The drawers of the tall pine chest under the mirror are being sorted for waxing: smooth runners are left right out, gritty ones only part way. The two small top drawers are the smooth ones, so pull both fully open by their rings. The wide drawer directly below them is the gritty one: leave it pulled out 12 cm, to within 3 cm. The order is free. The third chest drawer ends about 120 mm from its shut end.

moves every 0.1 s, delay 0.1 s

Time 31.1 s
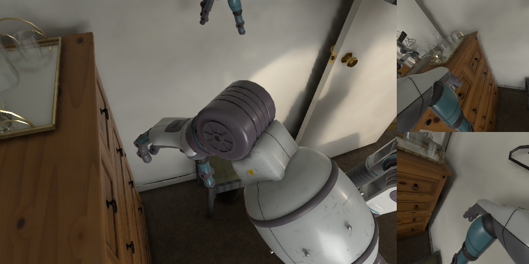C550 R522624473500600500413500550119t521487652i530630654m506630655e626597539 L491626332500600500587500450119t521513652i530370654m506370654e588635263

hold
R498500499 L501504500500499502500t500497501i500503501m500504500
R494500498 L502510501501498504500t500493501i500507501m500507500
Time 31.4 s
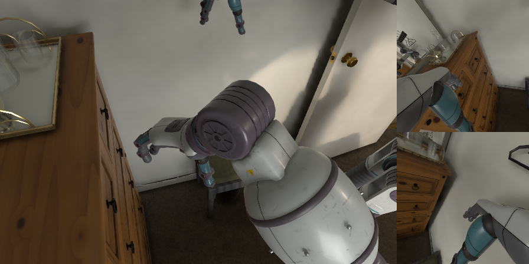C550 R522624473500600500413500550119t521487652i530630654m506630655e626597539 L491626332500600500587500450119t521513652i530370654m506370654e588635263

R489501497 L501520502501498507500t500490501i500510501m500510500
R484501496 L500528502501497510500t500489500i500510500m500511500
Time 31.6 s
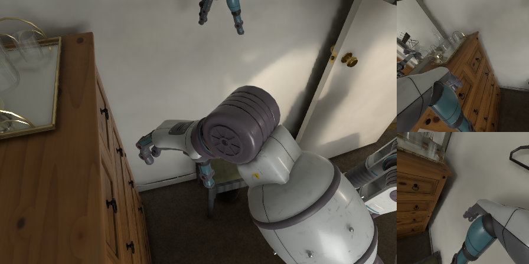C550 R520624473500600500413500550119t521487652i530630654m506630655e625597538 L492628332496600501588504452112t522508653i530376655m506375654e589640264

R481500495 L501536502502495513500t500490500i500510500m500511500
R480498494 L501542502502494516500t500490500i500510500m500511500
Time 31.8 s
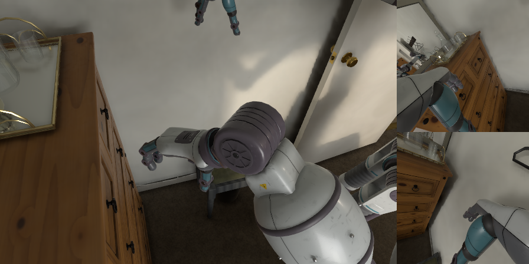C550 R517624472500600500413500550119t521487652i530630654m506630655e623597536 L491635333487599502588512454098t522501653i530383655m506382654e592650266

R483498496 L500546502502494517500t500489500i500510500m500511500
R489500497 L499548504502494518500t500489500i500510500m500511500
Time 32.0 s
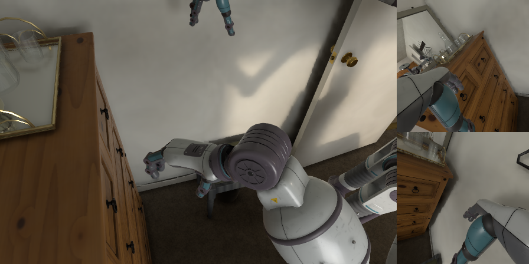C550 R512624471501600500413501550119t521487652i530630654m506630655e620597533 L491645333475597502588524459086t522495653i530389655m506389654e599664269

R494501499 L497549505502493518500t500489500i500511500m500511500
L498550504502493518500t500498500i500501500m500501500
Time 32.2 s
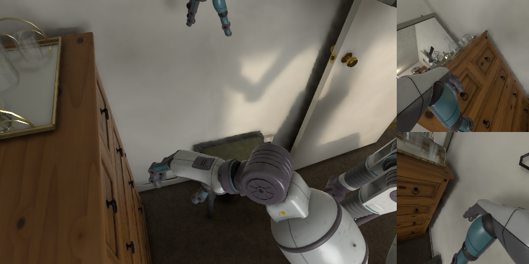C550 R510624470501600500413501550119t521487652i530630654m506630655e618597531 L490655334462593503586536464072t522488653i530396655m506396654e608678274

L498550504502493518500t500488499i500507499m500504499
L498550505502494519500t499500500i500502500m500502500
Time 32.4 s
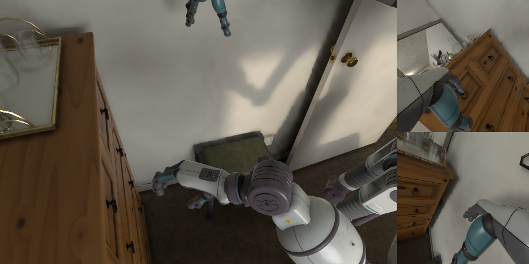C550 R510624470500600500413500550119t521487652i530630654m506630655e618597531 L489665335451587502582547469067t522486653i530398655m506398654e618690281

R500500500 L496550505502494519500t500497500i500504500m500504500
L494552504502493519500t500493500i500506500m500503500
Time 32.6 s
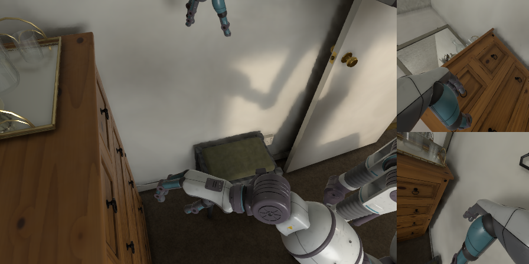C550 R510624470500600500413500550119t521487652i530630654m506630655e618597531 L488675336439579501576559473060t521481653i530402655m506401654e630702290

L492553504502493518500t501482498i500512499m500506499
L491553503502493518500t500498500i500501500m500501500
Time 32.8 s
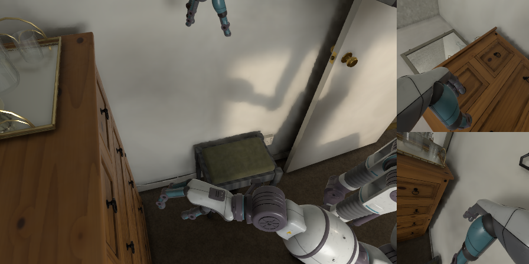C550 R510624470500600500413500550119t521487652i530630654m506630655e618597531 L486686336429570499569569478054t521478653i530405655m506403654e640711302

L489553502502493519500t500507500i500495500
L487553500502493519500
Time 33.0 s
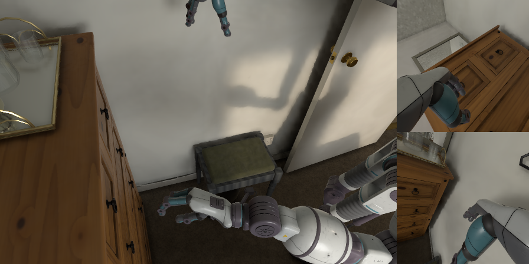C550 R510624470500600500413500550119t521487652i530630654m506630655e618597531 L484696336421561496560578483046t522473653i530408654m506405654e648718314

L485552500502493519500
L484551501502493518500m500499500
